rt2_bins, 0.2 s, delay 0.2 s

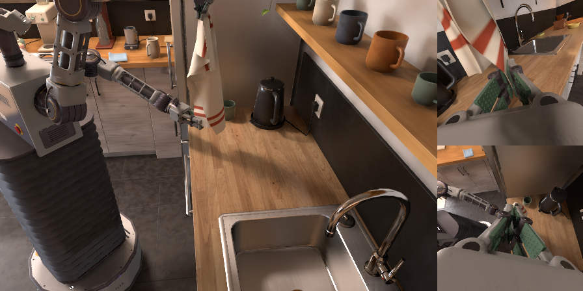R 473 -520 618, 44 47 -77, 43 -86 -28, 2. L 489 -475 139, -1 -100 -7, -100 1 0, 2. Camera -359 -1255 898, 62 49 -61, 63 -78 1

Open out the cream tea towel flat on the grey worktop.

0 126 124 126 126 127 130 255 129 129 131 128 125 129 255
